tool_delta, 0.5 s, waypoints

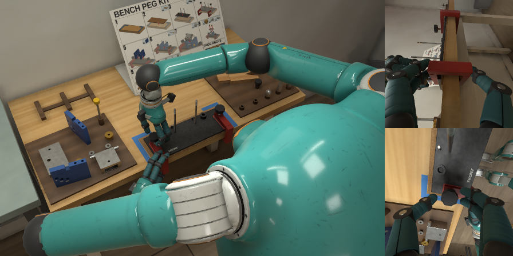R -92 871 725, 0 100 1, 72 0 -70, 43, tips 0 -31 145, 12 29 146, -12 30 146. L -64 943 669, 44 1 90, 0 100 -1, 70, tips 0 46 145, 12 -42 147, -12 -41 147. Base. Camera 934, 2 75 66, 100 -3 0

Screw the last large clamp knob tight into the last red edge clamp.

R499501500500500421484t500509500i500493500m500493500 L500499500500500500485t500474496i500516498m500516498 B500500500
